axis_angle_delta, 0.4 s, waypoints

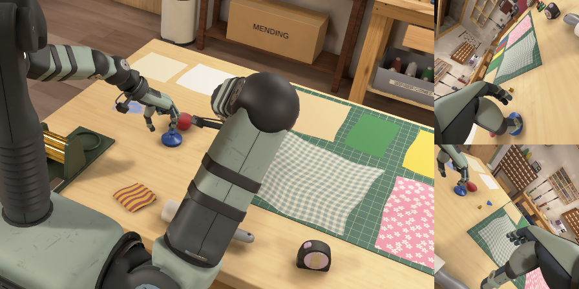R 545 -138 208, 0 0 -100, 100 0 0, 81, tips 13 -10 103, 18 89 104, 3 90 105, -11 90 102. L 667 130 105, 6 -8 -99, -62 78 -10, 35, tips 12 -15 104, 19 -63 106, 5 -64 105, -8 -33 56. Camera -358 -437 967, 73 29 -61, 43 -90 9

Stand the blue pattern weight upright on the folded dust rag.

right position: 0.0 0.0 0.0; rotation: 1.00 0.04 -0.01 0.1
left position: 7.1 3.0 -2.3; rotation: -0.10 -0.11 0.99 27.4; gripper: 3.5; thumb: 0.0 0.0 0.0; index: 0.0 0.0 0.0; middle: 0.0 0.0 0.1; ring: 0.0 -0.1 0.0
